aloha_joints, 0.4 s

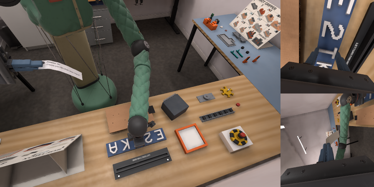R joints 65 79 -61 125 -38 31 35, 665 -262 486, 34 92 -20, -7 -19 -98, 0. L joints 57 4 -57 57 46 -93 111, 934 -68 28, 0 0 -100, 94 -35 0, 54. Torso joints 769. Camera 1112 -220 823, -43 37 -83, 61 79 4
[0.991, 0.070, -0.988, 1.001, 0.805, -1.627, 1.940, 0.49, 1.140, 1.377, -1.060, 2.174, -0.659, 0.540, 0.608, 0.00, 0.769]

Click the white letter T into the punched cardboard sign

[0.983, 0.151, -0.979, 1.170, 0.839, -1.711, 1.994, 0.40, 1.142, 1.377, -1.061, 2.176, -0.662, 0.539, 0.611, 0.00, 0.769]
